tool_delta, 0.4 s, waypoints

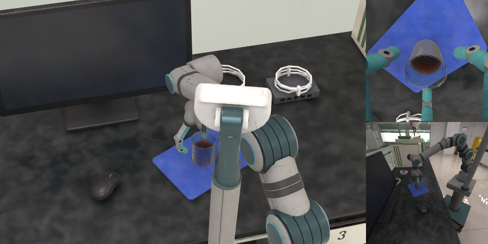R 63 1378 1225, 0 100 0, -85 0 53, 108, tips 0 -64 179, 55 32 179, -55 32 179. Camera 2312, 0 73 69, 100 0 0

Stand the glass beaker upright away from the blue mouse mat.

R499499521500500500501t500500500i500500500m500500500
